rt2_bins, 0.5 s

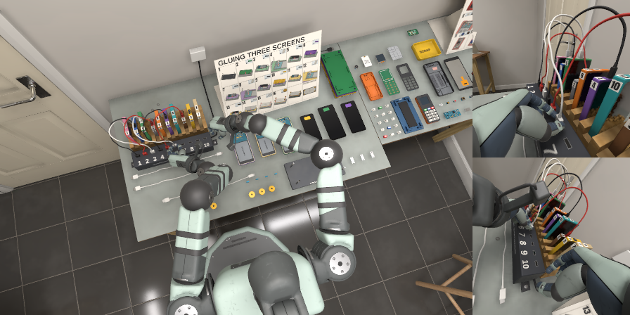R 596 -6 115, -12 13 -98, 74 67 0, 11, tips 13 23 105, 13 56 105, 6 36 63, -8 34 55. L 604 161 79, 81 0 -58, 0 -100 0, 4, tips 14 -27 104, 13 -49 105, 5 -38 53, -8 -36 47. Base. Camera 197 57 1253, 25 -9 -96, -28 -96 2

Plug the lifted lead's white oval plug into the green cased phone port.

0 128 128 128 128 128 128 220 128 128 128 128 128 128 128 128 128 128 128 128 128 128 126 128 128 128 255 127 128 128 128 129 128 128 128 128 128 128 128 128 128 128
